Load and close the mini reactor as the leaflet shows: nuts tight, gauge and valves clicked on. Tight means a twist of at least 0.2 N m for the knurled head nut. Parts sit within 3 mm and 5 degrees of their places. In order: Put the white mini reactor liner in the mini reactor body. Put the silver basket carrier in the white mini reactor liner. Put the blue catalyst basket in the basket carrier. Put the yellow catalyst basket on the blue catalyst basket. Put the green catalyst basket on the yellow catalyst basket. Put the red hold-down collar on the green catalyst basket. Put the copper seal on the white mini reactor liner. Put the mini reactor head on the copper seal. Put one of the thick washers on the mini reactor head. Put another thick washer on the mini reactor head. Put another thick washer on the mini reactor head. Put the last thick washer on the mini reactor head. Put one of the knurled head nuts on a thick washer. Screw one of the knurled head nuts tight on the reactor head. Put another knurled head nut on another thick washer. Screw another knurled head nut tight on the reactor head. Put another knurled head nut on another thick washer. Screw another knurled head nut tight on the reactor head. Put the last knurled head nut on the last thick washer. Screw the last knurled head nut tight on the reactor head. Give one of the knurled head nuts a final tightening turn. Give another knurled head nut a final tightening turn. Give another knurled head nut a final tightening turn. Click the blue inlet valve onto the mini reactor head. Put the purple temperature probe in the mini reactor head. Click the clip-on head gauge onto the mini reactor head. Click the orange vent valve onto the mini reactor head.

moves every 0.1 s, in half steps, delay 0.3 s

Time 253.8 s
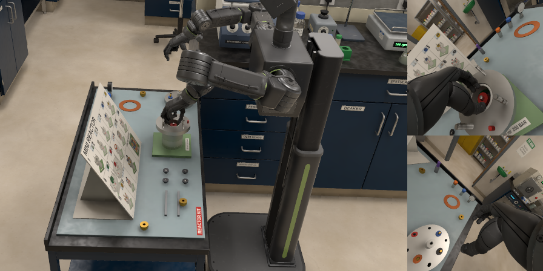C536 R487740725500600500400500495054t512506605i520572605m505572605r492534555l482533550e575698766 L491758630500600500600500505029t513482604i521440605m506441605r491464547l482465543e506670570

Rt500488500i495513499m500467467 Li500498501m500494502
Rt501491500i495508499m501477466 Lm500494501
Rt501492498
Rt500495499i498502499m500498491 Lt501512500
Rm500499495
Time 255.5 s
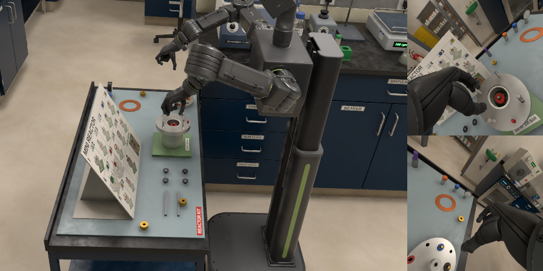C536 R477748718502600500403502524030t513507604i514563592m505536563r492534555l482533550e555694764 L491743623500600500600500505030t513483604i520441605m505440605r491466554l482467549e514660559

R444550450500552500500t501510497e378486421 L512484354e626570347
R444550450500552500500t500500499i500498499e381480411 L512494354e635606354
R442550452500552500500t500499499i501495498m500500498r500500498l500500498e388478402 L512500354e644632369
R443548454500552500500t500501500i500501500m500501500r500500501l501500500e397480393 L512504352e651642396
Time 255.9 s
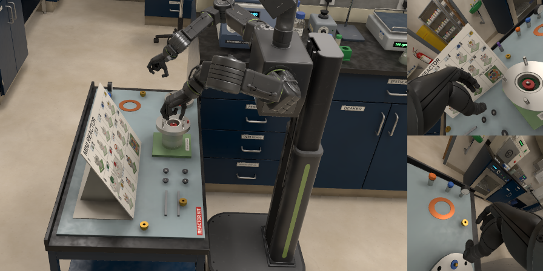C536 R468756710502600499414502551022t513513592i514560592m505536563r492534555l482533550e535692756 L492736602500600500600500505031t513483605i520439605m505439606r491466556l482467550e530658536

R445550454500552500500t501504500i500502501m500500501r500500501l500500501e405486386 L512508352e655638424
R445552456500552500500t500501500i500501501m500500501r500500501l500500501e414494381 L512512352e651622451
R445552456500552502500t500502500i500501500e424504376 L512514354
R445554458500552502500t500501500e436522380 L512516356
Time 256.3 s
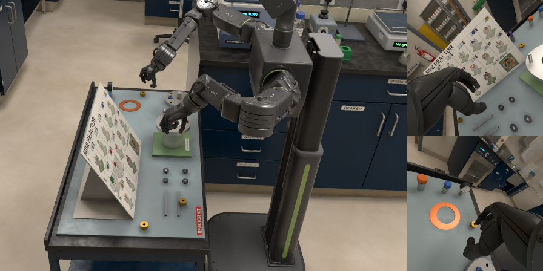C536 R458765702503600498432503573019t513516590i514557590m505537561r492534555l482533549e517689741 L493735579500600501600500504031t513483605i520439605m505439606r491466556l482467550e553677513

R451554461500550502500 L510516370
R458554466500546500500 L508514394
R471546475498536500500e476546426 L506510427
R484530486 L506504461
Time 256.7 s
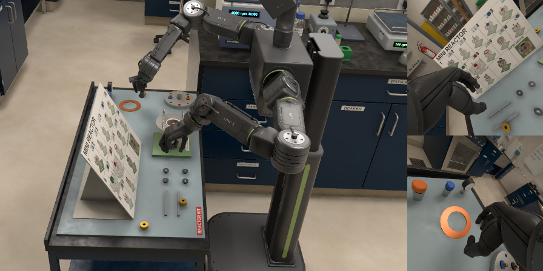C536 R449773695502600497456503590017t514519591i514560591m505537563r492534556l482533550e504689722 L495737555500600501600500505031t513483605i520439605m505439606r491466556l482467550e576696507

hold
L504498498498500500500
hold
hold
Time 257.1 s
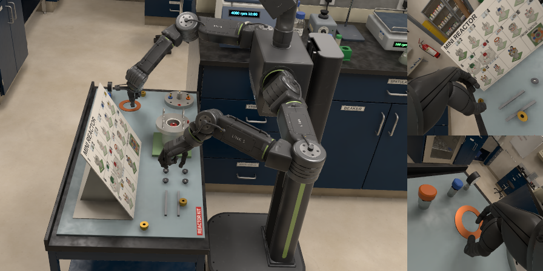C536 R443781690502600497477504597017t514519591i514560591m505537563r492534556l482533550e499696709 L495740540500600501600500505031t513483605i520439605m505439606r491466556l482467550e586702508

hold
hold
L500498504
R502498504
hold
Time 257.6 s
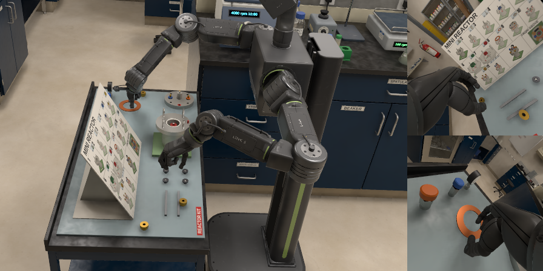C536 R443782690501600496478504597017t514519591i514560591m505537563r492534556l482533550e499697708 L495740540500600500600500505031t513483605i520439605m505439606r491466556l482467550e587702508

hold
L502498504
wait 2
R500514504
R501530506
R501540506
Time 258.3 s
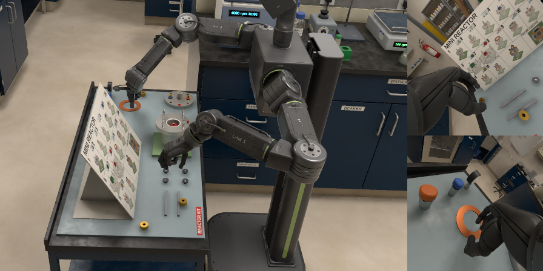C536 R443781690501600496477504597017t514519591i514560591m505537563r492534556l482533550e499696709 L495739540500600500600500505031t513483605i520439605m505439606r491466556l482467550e586702508

R500538504500502502500
R502532504
R502526502
R502516502500500500500
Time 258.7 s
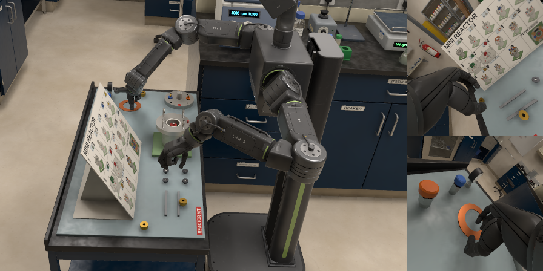C536 R443785691501600496477504597017t514519591i514560591m505537563r492534556l482533550e499699708 L495739540500600500600500505031t513483605i520439605m505439606r491466556l482467550e586702508

hold
hold
Rt501503500i500498501
Rt501505500i500496501
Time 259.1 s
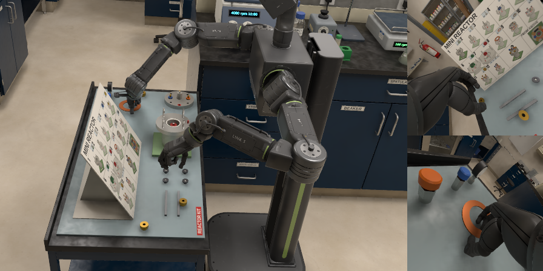C536 R443790691501600497478503598017t514519591i514560591m505537563r492534556l482533550e499702706 L495739540500600500600500505031t513483605i520439605m505439606r491466556l482467550e586702508

hold
R502504500t500503500i500496501
Ri501496501
Rt499499500i500496501
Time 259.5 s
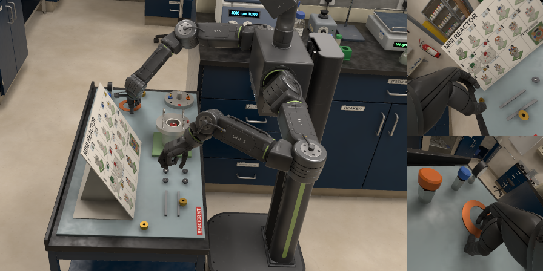C536 R443790691501600497478503598014t514521591i514559591m505537563r492534556l482533550e499703706 L495739540500600500600500505031t513483605i520439605m505439606r491466556l482467550e586702508

Rt499496500i500496501
Ri500495501
hold
hold
Ri500495500
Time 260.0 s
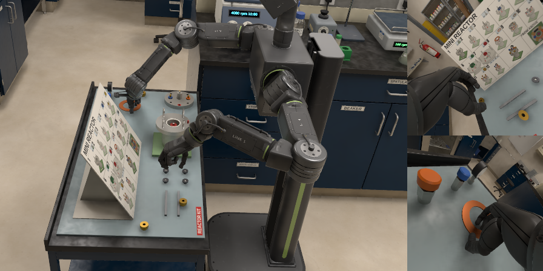C536 R443790691501600497478503598011t514523591i514556591m505537562r492534556l482533550e499703706 L495739540500600500600500505031t513483605i520439605m505439606r491466556l482467550e586702508

hold
Ri500495501
hold
Ri500495501
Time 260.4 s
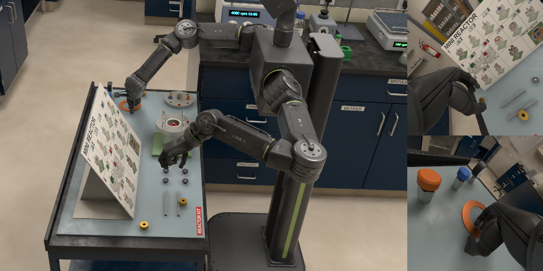C536 R443790691501600497478503598012t514520591i515553591m505536562r492534556l482533550e499703706 L495739540500600500600500505031t513483605i520439605m505439606r491466556l482467550e586702508

Ri500495500
Ri500495500
Ri500499500
Rt501503499i501497499m500500499r500500499
Rt501505498i501496498m500500498r500500498l500500498
Rm500500497r500500497
Rt500503499i500496499m500500497l501500498
Rt500503499i501495499r500500498l501500498
Rt500503499i501494498m500500498r500500498
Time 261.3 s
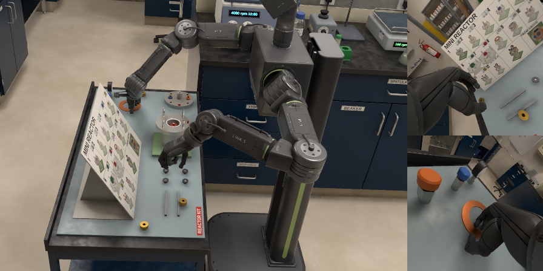C536 R443790691501600497478503598008t514523590i516549591m505536561r492534555l482533550e499703706 L495739540500600500600500505031t513483605i520439605m505439606r491466556l482467550e586702508

Rt500504498i501493497m500500498l500500498
Rm500500498r500501498
hold
Rt501505497i502492496m500500498r500501498l500501499
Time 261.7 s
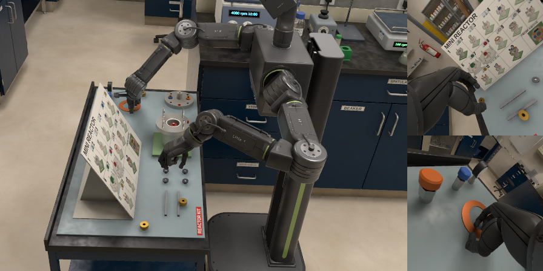C536 R443790691501600497478503598006t515524590i516550591m505537558r492534552l482533547e499703706 L495739540500600500600500505031t513483605i520439605m505439606r491466556l482467550e586702508

hold
hold
R502498502t500506497i501491496m500501498r500501498l500501498
R502494502
R502488504492500499500
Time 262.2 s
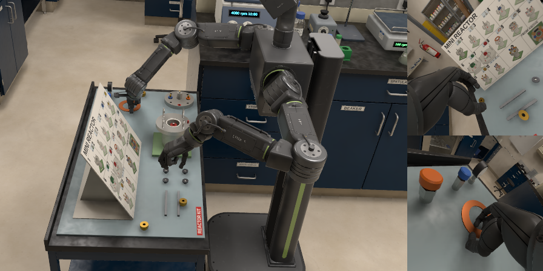C536 R443790691501600497478503598006t515524590i516550591m505537555r492535549l482534545e499703706 L495739540500600500600500505031t513483605i520439605m505439606r491466556l482467550e586702508

R500482504484500498500
R501476506475500495500
R501472508469500493500e511480543
R501470512463500492500e514478549
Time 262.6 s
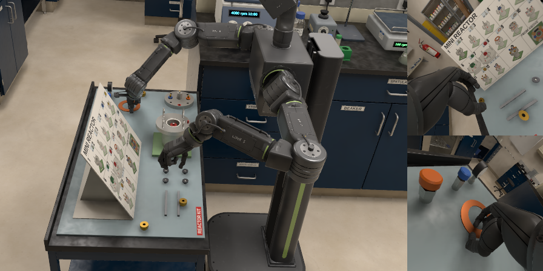C536 R443789691501600496478504597006t515524591i516549592m505538553r492536547l482535543e499702707 L495740540500600500600500505031t513483605i520439605m505439606r491466556l482467550e586702508

R499470512461500490500e518482550
R498468514459500491500
R498470516459500491500
R498470518459500493500
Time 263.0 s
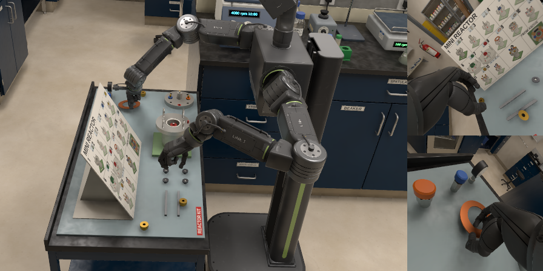C536 R443785691504598481479520596006t514525591i516549592m505538553r492536547l482535543e500699714 L495739540500600500600500505031t513483605i520439605m505439606r491466556l482467550e586702508

R498472518461500492500
R498474520461500492500
R498476520461500492500
R496476523461500492500
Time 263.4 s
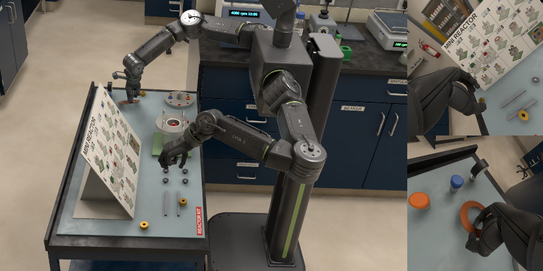C536 R442781693509591459480542589006t514525591i516549592m505538553r492536547l482535543e504698722 L495739540500600500600500505031t513483605i520439605m505439606r491466556l482467550e586702508

R497478525461500492500
R497478525461500490500
R497480527461500490500
R497482525461500492500
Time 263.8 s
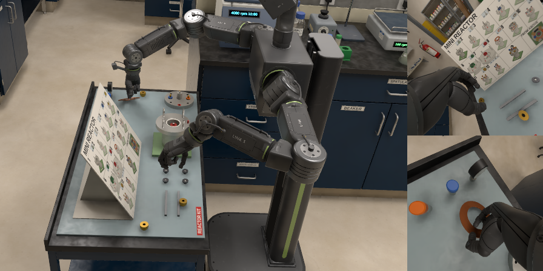C536 R442776695513580441483561578006t514525591i516550592m505538553r492536547l482535543e507699728 L495739540500600500600500505031t513483605i520439605m505439606r491466556l482467550e586702508

R499484524465500494500
R498488520471500495500
R500492516477500496500
hold
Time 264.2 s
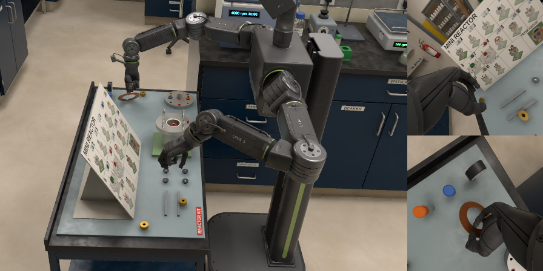C536 R441773698517564425486577563006t514525591i516550592m505538553r492536547l482535543e509703730 L495739540500600500600500505031t513483605i520439605m505439606r491466556l482467550e586702508

R502498504494500499500
R502498502
hold
hold
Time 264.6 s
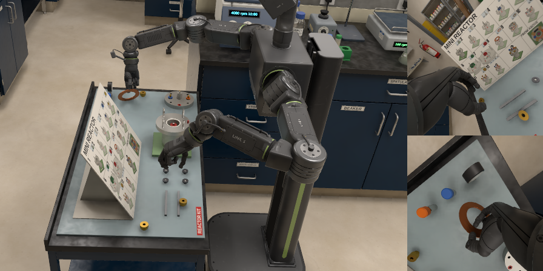C536 R440771701518552417488585551006t515525591i516550592m505538553r492536547l482535543e509706730 L495739540500600500600500505031t513483605i520439605m505439606r491466556l482467550e586702508

hold
R502482500500498500500
R506466495
R516452482500490500500e506464513
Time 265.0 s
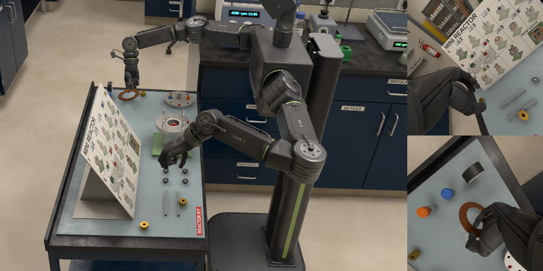C536 R440771701519552416489586551006t515525591i516550592m505538553r492536547l482535543e509706730 L495739540500600500600500505031t513483605i520439605m505439606r491466556l482467550e586702508

R528446465502482500500e506454515
R541444449502476502500e506444517
R548446440502472502500t501505497i501490494m500500499e504442514
R551448436502470500500e505448508
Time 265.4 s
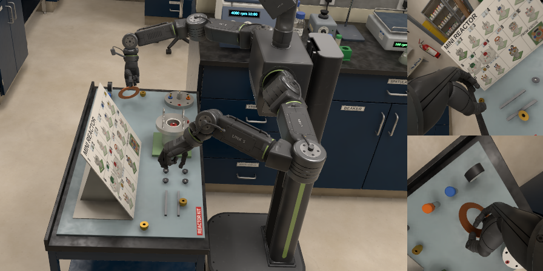C536 R441766699521552417487585550006t515525591i516550592m505538553r492536547l482535543e509704731 L495739540500600500600500505031t513483605i520439605m505439606r491466556l482467550e586702508

R555450431502470500500e502448502
R554452429504470500500e497450494
R554452429504470502500e502454496
R554452429502470502500e497458490
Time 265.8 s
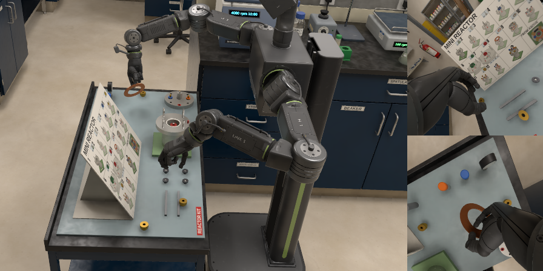C536 R449758690533553422479585549006t515525591i515550592m505538553r492536547l482535543e511695734 L495739540500600500600500505031t513483605i520439605m505439606r491466556l482467550e586702508

R554454429502468502500
R554456429502468502500e494456481
R554456428502470502500e491454475
R556456427502470502500
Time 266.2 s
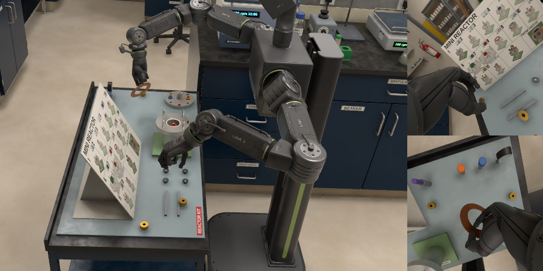C536 R457750679544555429471583547006t515525591i515550592m505538552r492536547l482535543e511687734 L495739540500600500600500505031t513483605i520439605m505439606r491466556l482467550e586702508

R556458427502470502500
R556458429502470502500
R556458429502470502500e488462463
R556460427502470502500e489454457
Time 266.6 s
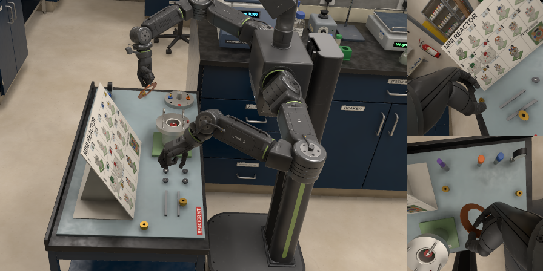C536 R466744667555557439462582542006t515525591i515550592m505538552r492536547l482535543e510680731 L495739540500600500600500505031t513483605i520439605m505439606r491466556l482467550e586702508

R558462427502470502500e488452451
R558464425500470502500
R558466427500470502500
R558468427500470502500e488470447
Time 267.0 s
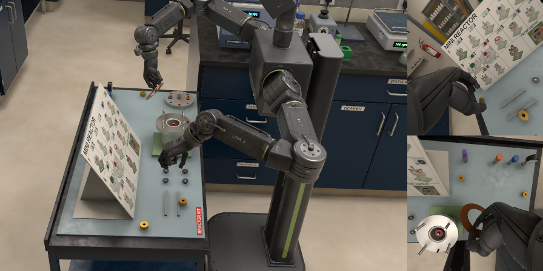C536 R475737656564558449455581537006t515525591i515550592m505538552r492536547l482535543e508674726 L495739540500600500600500505031t513483605i520439605m505439606r491466556l482467550e586702508

R560470427500470502500t499505497e491460437
R560474425500470502500e492460432
R558482427500472502500
R551496436500474502500
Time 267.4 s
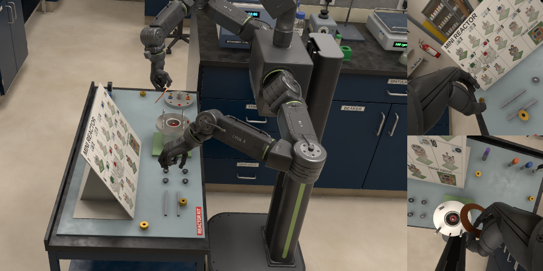C536 R485732644570559461448580529006t515525591i515550592m505538552r492536547l482535543e507668718 L495739540500600500600500505031t513483605i520439605m505439606r491466556l482467550e586702508

R541510449500478502500
R527514469500486502500
R515510486500492502500
hold
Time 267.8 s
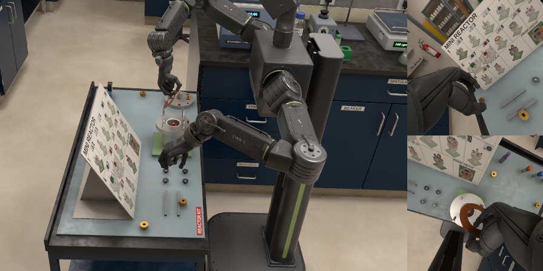C536 R493730632575561473443580521006t515525591i515550592m505538552r492536547l482535543e505663708 L495739540500600500600500505031t513483605i520439605m505439606r491466556l482467550e586702508

hold
hold
R502498502
R502498500
